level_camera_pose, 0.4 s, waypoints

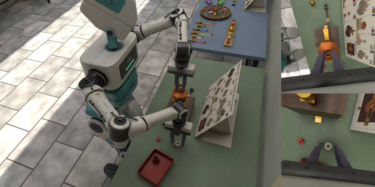R 109 1061 677, 0 100 0, 92 0 -39, 47. L 140 869 884, 0 100 0, 92 0 -38, 25. Base. Camera 1093, -6 71 71, 100 8 0
R527765419500600500592500461047 L535717471500600500592500462025 B500500500

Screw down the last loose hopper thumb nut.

R527767419500600500592500461047 L535729471500600500592500462014
